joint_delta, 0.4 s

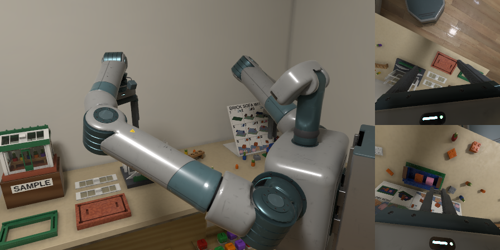R joints 122 21 107 97 -120 -61 -81, 359 -721 933, 0 1 -100, 41 91 1, 24. L joints 112 16 -83 68 105 -110 56, 668 82 1164, 0 0 -100, 0 100 0, 128. Torso joints 628. Base. Camera -84 763 1561, 53 -77 -35, -83 -55 -2

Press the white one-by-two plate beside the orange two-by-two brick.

R494595474481521516498476 L499501500501500501500500 T501 B500500500
